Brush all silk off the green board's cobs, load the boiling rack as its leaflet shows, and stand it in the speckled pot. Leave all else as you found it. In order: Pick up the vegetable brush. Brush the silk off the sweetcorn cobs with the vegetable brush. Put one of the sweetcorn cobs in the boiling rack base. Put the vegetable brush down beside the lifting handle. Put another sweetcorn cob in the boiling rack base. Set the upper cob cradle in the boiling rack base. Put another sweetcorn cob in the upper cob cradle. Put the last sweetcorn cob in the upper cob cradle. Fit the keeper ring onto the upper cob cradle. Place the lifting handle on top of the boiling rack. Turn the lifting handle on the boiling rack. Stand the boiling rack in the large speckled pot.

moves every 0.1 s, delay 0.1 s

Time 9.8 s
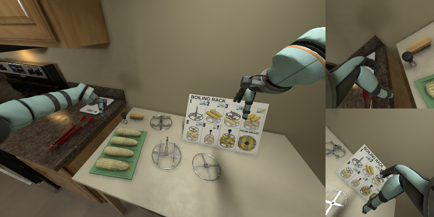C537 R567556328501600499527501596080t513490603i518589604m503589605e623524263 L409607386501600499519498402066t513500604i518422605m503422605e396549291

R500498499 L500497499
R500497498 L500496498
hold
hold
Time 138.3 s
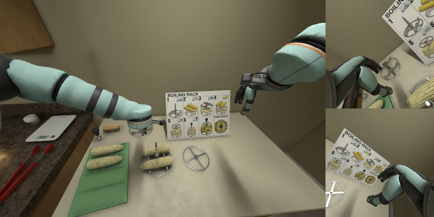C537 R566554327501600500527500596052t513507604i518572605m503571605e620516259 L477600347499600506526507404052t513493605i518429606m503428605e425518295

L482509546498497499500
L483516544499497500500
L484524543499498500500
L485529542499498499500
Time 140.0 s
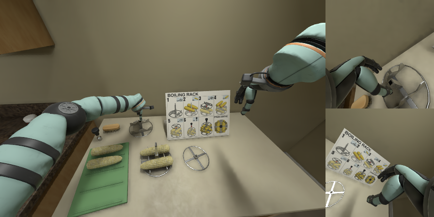C537 R566554327501600500527500596052t513507604i518572605m503571605e620516259 L462621389501600499533499406052t513493605i518429606m503428605e434551305

Lt500515499i502485499m502485500
Lt500514498i502490499m502485500
Li501493498
hold
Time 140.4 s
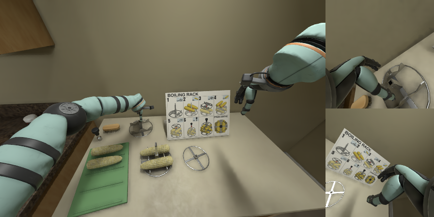C537 R566554327501600500527500596052t513507604i518572605m503571605e620516259 L462621389501600499533499406079t513506604i519414605m505415606e434551305

hold
Lt500501500
hold
hold
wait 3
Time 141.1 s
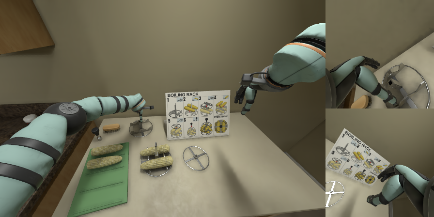C537 R566554327501600500527500596052t513507604i518572605m503571605e620516259 L462621389501600499533499406080t513511603i520411604m505411606e434551305

hold
hold
hold
hold
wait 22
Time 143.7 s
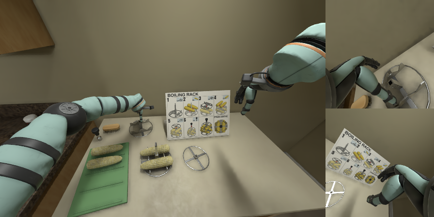C537 R566554327501600500527500596052t513507604i518572605m503571605e620516259 L462621389501600499533499406080t513511603i520411604m505411606e434551305

hold
L497508498t500494501i500503501m500501499
L495518498t500488502i500512502m500507500
L496521498t500484501i500516501m500512500
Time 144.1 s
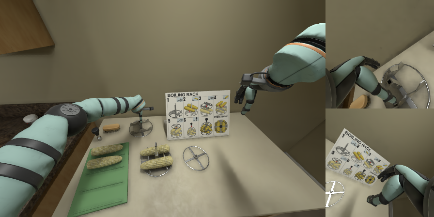C537 R566554327501600500527500596052t513507604i518572605m503571605e620516259 L462624389501600499533499406080t513508604i520412604m505411605e434552305

L497520498t500487500i500514500m500513500
L498517498t500490500i500511500m500512500
L500515498t500495500i500505500m500511500
L500508498t500496500i500504500m500505500
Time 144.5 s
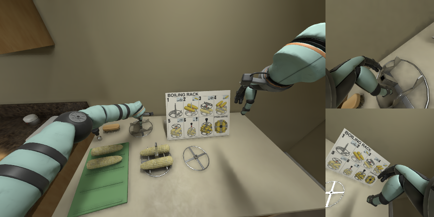C537 R567554327501600500527500596052t513507604i518572605m503571605e620516259 L461633389501600499533499406052t513493605i520430605m505426605e436559305

Lt500497500i501500500m500499500
Lt500492500i500502500m500500499
L499498499t500499500i500501500m500502500
Lt500494500i500504500m500505500
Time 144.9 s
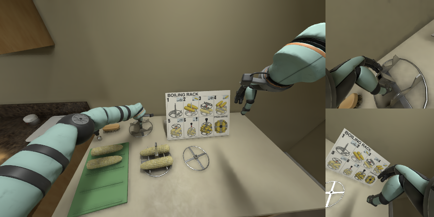C537 R566554327501600500527500596052t513507604i518572605m503571605e620516259 L461635389501600499533499406044t513487605i520432605m505429605e437561305

Lt500503500i500499500m500502501
Li500499500m500501500
hold
L499498498
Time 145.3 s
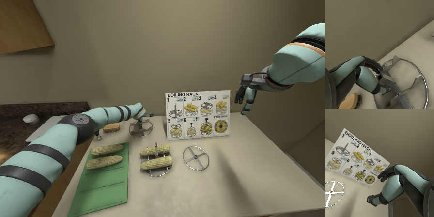C537 R566554327501600500527500596052t513507604i518572605m503571605e620516259 L461635389501600499533499406043t513488605i520432605m505432605e437561305

hold
L499498498
hold
L499498498
hold
Lt500495500i500505500m500505500
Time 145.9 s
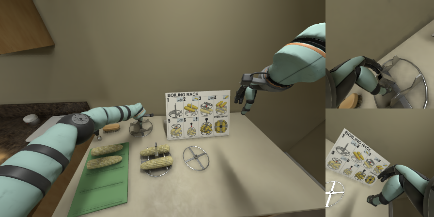C537 R566554327501600500527500596052t513507604i518572605m503571605e620516259 L461635389501600499533499406045t513489605i520432605m505432605e437560305

hold
Lt500495500i500505500m500505500
Lt500495500i500505500m500505500
Lt500496500i500505500m500505500
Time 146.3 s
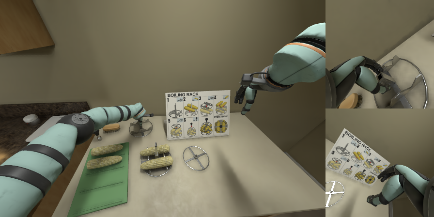C537 R566554327501600500527500596052t513507604i518572605m503571605e620516259 L461635389501600499533499406035t513485605i520437605m505437605e437560305

Lt500496500i500505500m500505500
Lt500495500i500505500m500505500
Lt500495500i500505500m500505500
Lt500495500i500505500m500505500
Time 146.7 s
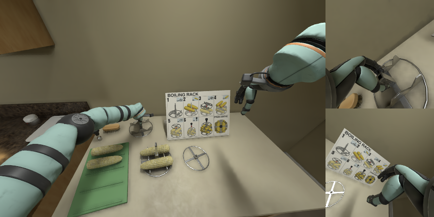C537 R566554327501600500527500596052t513507604i518572605m503571605e620516259 L461635389501600499533499406024t513480605i520443605m505443605e437560305

Lt500495500i500505500m500505500
Lt500495500i500505500m500505500
Li500503500m500499500
Lt500492498i499503499m500503499
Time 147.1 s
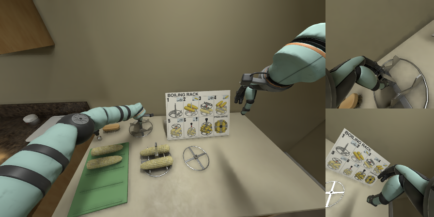C537 R566554327501600500527500596052t513507604i518572605m503571605e620516259 L461635389501600499533499406016t513476605i520447606m505447606e437560305

Lt501485495i499506498m500507497
Lt502479492i498510496m499510495
hold
Lt502479492i499511496m499511495
hold
L499490498m500510496
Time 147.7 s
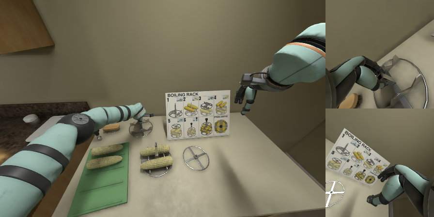C537 R566554327501600500527500596052t513507604i518572605m503571605e620516259 L461635389501600499533499406013t513474604i520448605m505448605e437560305

L499475498
L501462494
L505453486
L509451479500501500500
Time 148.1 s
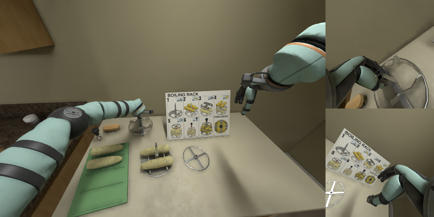C537 R567554327501600499527500596052t513507604i518572605m503571605e620516258 L462626388501600499533499406013t513474605i521448605m505448605e434553305

L512452474499502500500
L514454471499502500500e488464491
L514456469499502500500
L514459467499502500500
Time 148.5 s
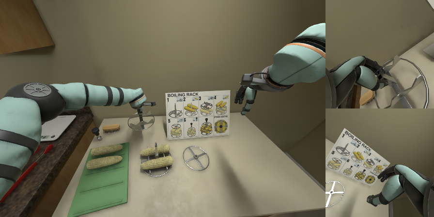C537 R567555327501600499527500596052t513507604i518572605m503571605e620516259 L467606378501600500531500405013t513474605i521448605m505448605e427534302

L517465464499502500500
L520472461499503499500
L521481457499503500500
L523489454499502500500
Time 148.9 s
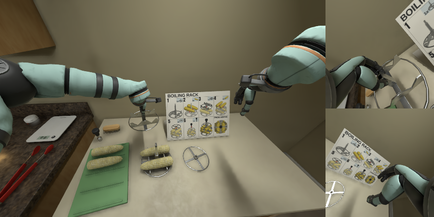C537 R566555328501600499527500596052t513507604i518572605m503571605e620516259 L475592363501600500527500404013t513474605i521448605m505448605e424521296

L524495451499502500500
L524498451499503500500
L523500454499503500500
L519501462499502500500
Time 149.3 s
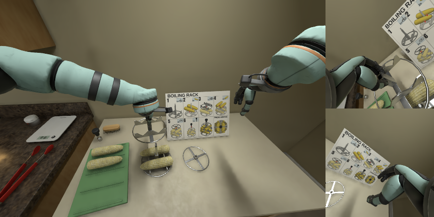C537 R566555328501600499527500596052t513507604i518572605m503571605e620516259 L486589343501600500523500403013t513474605i521448605m505448605e427513293

L514499472
L508498482499501500500
L502498492
L499498497
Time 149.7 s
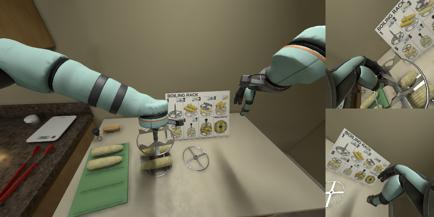C537 R566555328501600500527500596052t513507604i518572605m503571605e620516259 L492590330501600500521499402013t513474605i521448605m505448605e432510292

hold
hold
L500504499
L500510500500499500500
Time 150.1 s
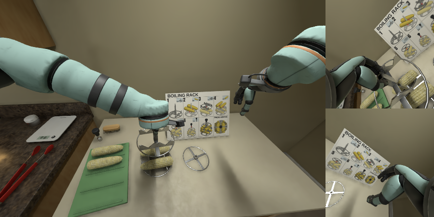C537 R566555328501600499527500596052t513507604i518572605m503571605e620516259 L492590330501600499520499402013t513474605i521448605m505448605e432510292

L499510500
L498508499
L498504499
hold
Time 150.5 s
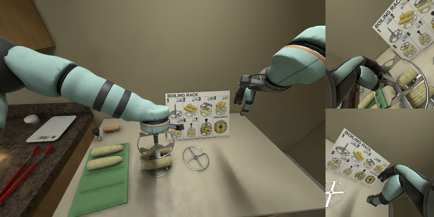C537 R566555328501600500527500596052t513507604i518572605m503571605e620516259 L492595330500600499521499402013t513474605i521448605m505448605e433513294

hold
hold
L499499498t503479492i497511496
L498501498
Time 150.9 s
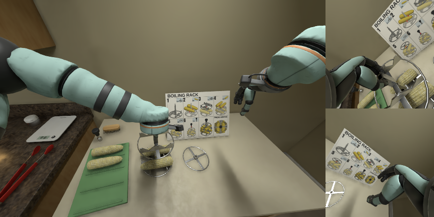C537 R566555328501600500527500596052t513507604i518572605m503571605e620516259 L492595330500600499521499402013t513474605i521448605m505448605e433513294

L498503499
L499504499
L499504499
L499503499
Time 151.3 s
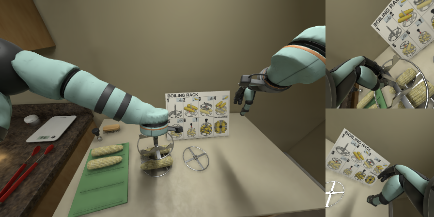C537 R566555328501600500527500596052t513507604i518572605m503571605e620516259 L492597330500600499521499402013t514474605i519448605m505448605e433514295

L499503499500500501500
hold
hold
L500508499
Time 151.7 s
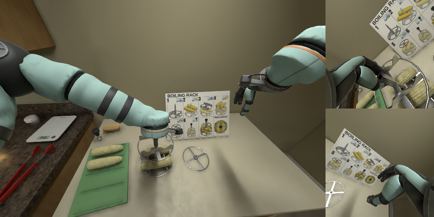C537 R566555328501600500527500596052t513507604i518572605m503571605e620516259 L492599330499600499521499402013t514474605i519448605m505448605e434515295

L500519499
L500524499
L499525499
L499524499
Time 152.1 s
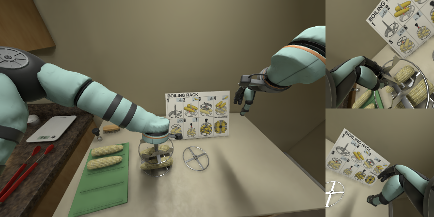C537 R566555328501600500527500596052t513507604i518572605m503571605e620516259 L492607330499600499521499402013t514474605i519448605m505448605e436520298

L500524499
L499521499
L499516499
L499509499
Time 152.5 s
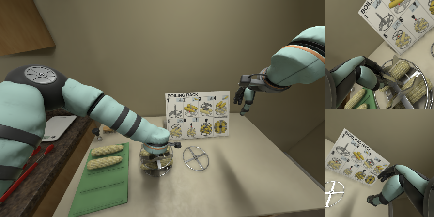C537 R566555328501600500527500596052t513507604i518572605m503571605e620516259 L493618330499600499521499402013t514474605i519448605m505448605e439527301

hold
Lt501479492
hold
L499498500
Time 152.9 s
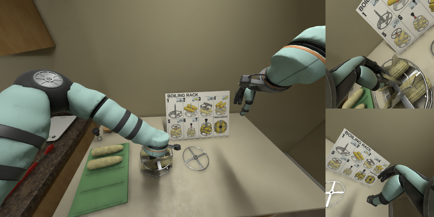C537 R566555328501600500527500596052t513507604i518572605m503571605e620516260 L492620331500600499521499402013t514474605i519448605m505448605e440529302

hold
L499499499
hold
L499498499
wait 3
Lt501480493i499510497m500508497
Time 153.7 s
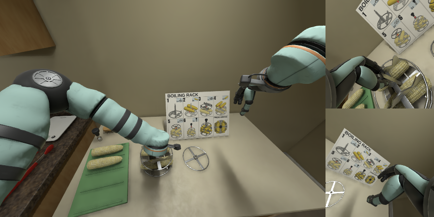C537 R566555328501600500527500596052t513507604i518572605m503571605e620516259 L492620330500600499521499402013t513475605i519448605m505449605e439528301

L499499499t500490498i500505499m500504499
Lt500501500i499500500m499500500
Li500499500m500499500
Lt500501500i500498500m500498500
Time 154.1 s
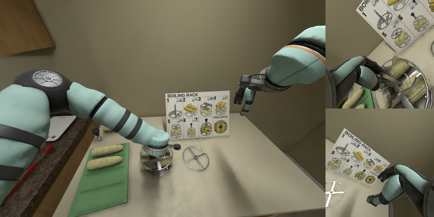C537 R566555328501600500527500596052t513507604i518572605m503571605e620516259 L492620331500600499521499402016t513476605i519447605m505448605e439528302

Lt500501500i500498500m500498500
Lt500503500i500497500m500497500
Lt500509499i500491500m500491500
Lt500513499i500486500m500486500
Lt500510500i501489500
hold
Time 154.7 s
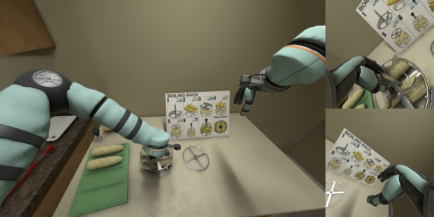C537 R566555328501600500527500596052t513507604i518572605m503571605e620516259 L492620330500600499521499402032t513484604i519439606m505439605e439528301

hold
Li500499500
hold
hold
L498489499
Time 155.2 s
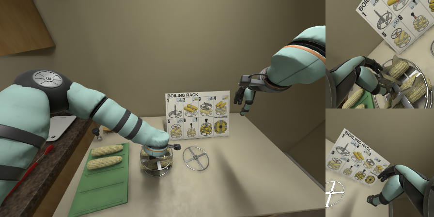C537 R566555328501600500527500596052t513507604i518572605m503571605e620516259 L492620330500600499521499402045t513490605i520432605m505432605e439528301

L497475499
L496463499500499500500
L496456499500497500500
L493462498500491500500
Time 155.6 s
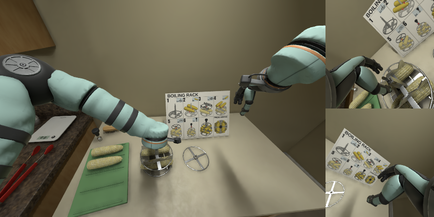C537 R566555328501600500527500596052t513507604i518572605m503571605e620516259 L491608330500600499523499403045t513490605i520432605m505432605e437522299

L488477498500483500500
L484492498500475500500
L480502498500470500500
L477507498500467500500
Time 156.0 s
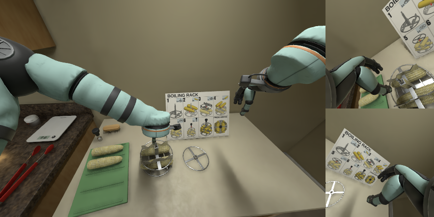C537 R566555328501600500527500596052t513507604i518572605m503571605e620516260 L486600330501600499551499414045t513490605i520432605m505432605e436515296

L477509497500466500500
L477509496500466501500
L478508496500467501500
L478508496500467500500
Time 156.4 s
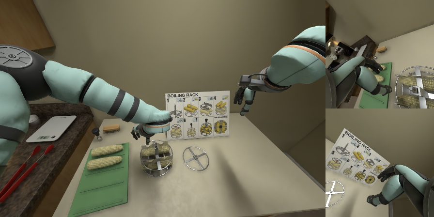C537 R566555328501600500527500596052t513507604i518572605m503571605e620516259 L476604329501600499587499450045t513490605i520432605m505432605e438518297

L478508496500467500500
L478508496500467501500e491518507
L478508497500467501500e488518506
L477509497500467500500
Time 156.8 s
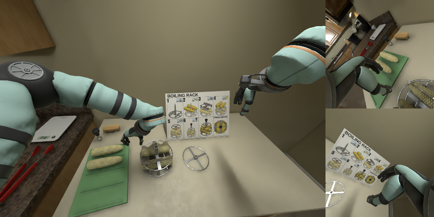C537 R566555328501600500527500596052t513507604i518572605m503571605e620516259 L466609328501600500600499500045t513490605i520432605m505432605e435524300

L476509496500467500500
L477508496500467500500
L477508497500467500500
L477508497500467500500
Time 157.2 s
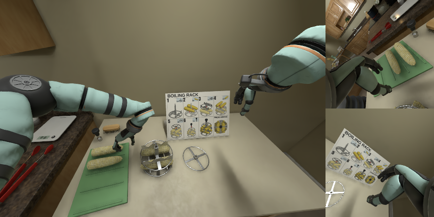C537 R566555328501600500527500596052t513507604i518572605m503571605e620516259 L456613327501600500587499550045t513490605i520432605m505432605e427531301

L477508496500467500500
L477509496501467500500
L477509496501467500500
L477508497500467500500
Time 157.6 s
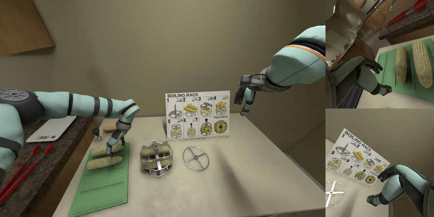C537 R566555328501600500527500596052t513507604i518572605m503571605e620516259 L446617325500600502550498587045t513490605i520432605m505432605e416538300

L477508497500467500500
L478508497500468500500
L479508497500470499500
L483506497500475499500
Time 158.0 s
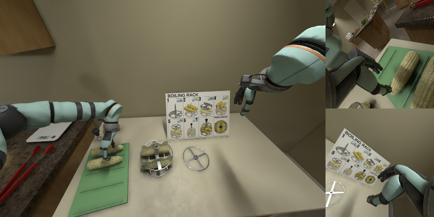C537 R567555328501600500526500596052t513507604i518572605m503571605e620516259 L436621324500600501502499600045t513490605i520432605m505432605e404545295

L488504497500482500500
L493502498500489500500
hold
hold
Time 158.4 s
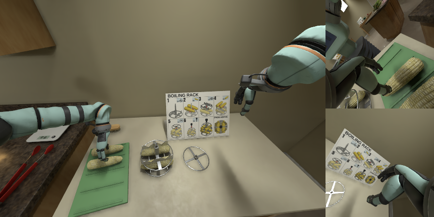C537 R567555328501600500527500596052t513507604i518572605m503571605e620516259 L432623324500600501477499597045t513490605i520432605m505432605e396549291

hold
hold
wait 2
L500499499
hold
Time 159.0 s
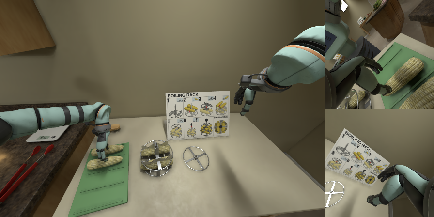C537 R567555328501600500527500596052t513507604i518572605m503571605e620516259 L432623324500600501478499597045t513490605i520432605m505432605e396549291

hold
L500512499t499503500i500496500m500497500
L499525499t499504500i500495500m500496500
L499527499i500496500
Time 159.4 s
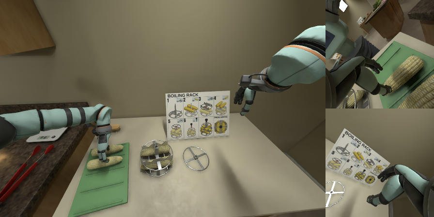C537 R567555328501600500527500596052t513507604i518572605m503571605e620516259 L432628324500600501478499597048t513491605i520430606m505431605e396551292

L500525499
L500523499m500499500
L500519499
L500510499
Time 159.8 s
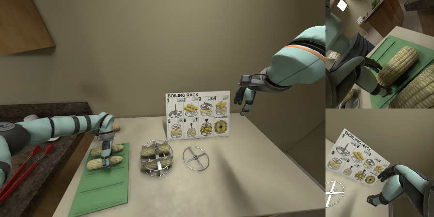C537 R567555328501600500527500596052t513507604i518572605m503571605e620516259 L432639324500600501478499597053t512493605i520428606m505428605e399559293

hold
hold
hold
Lt500497500i500504500m500505500
hold
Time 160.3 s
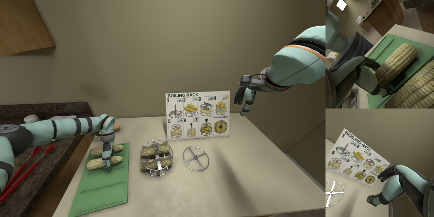C537 R567555328501600500527500596052t513507604i518572605m503571605e620516259 L432641324500600501478499597053t512494605i520428606m505428605e399560293

Li500504500m500505500
Lt500497500i500505500m500505500
Lt500497500i500505500m500505500
Lt500496500i500505500m500505500
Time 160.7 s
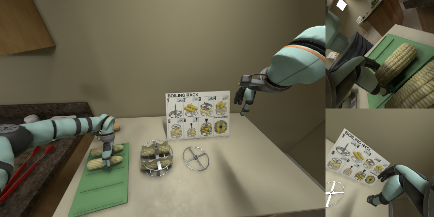C537 R567555328501600500527500596052t513507604i518572605m503571605e620516259 L432641324500600501478499597044t512490605i520433606m505434605e399560293

Li500505500m500505500
Lt500496500i500506500m500505500
Lt500495500i500501500m500505500
Lt501492499i500504499m500503499
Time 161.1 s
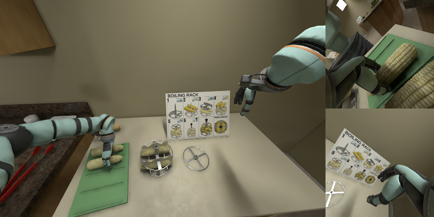C537 R567555328501600500527500596052t513507604i518572605m503571605e620516259 L432641324500600501478499597037t513488605i520438606m505439606e399560293

Lt502475494i499512497m500510496
Lt504461485i498520494m500517492
Lt504459482i498522493m499520491
Lt504459481i497524492m499522490
Li497524492
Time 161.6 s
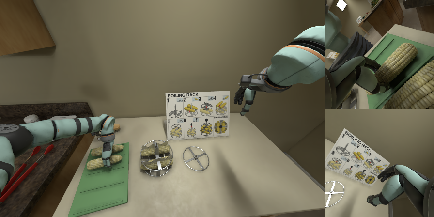C537 R567555328501600500527500596052t513507604i518572605m503571605e620516259 L432641324500600501478499597030t513483604i520439605m506440605e399560293

hold
Lt505461482e499507499
Le496518495
L500499499e494524492
